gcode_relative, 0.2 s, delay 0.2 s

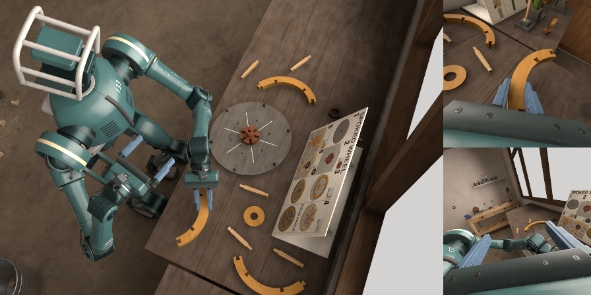R 390 -126 1144, 22 97 -7, 97 -22 -9, 110. L 516 -164 873, 31 -72 -62, -92 -40 0, 29. Base. Camera 856 -411 2081, -28 35 -90, 91 41 -12

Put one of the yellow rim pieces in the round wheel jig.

T2 G91 G1 X13.2 Y46.6 Z2.6 A0.4 B0.2 C2.2 S0.4
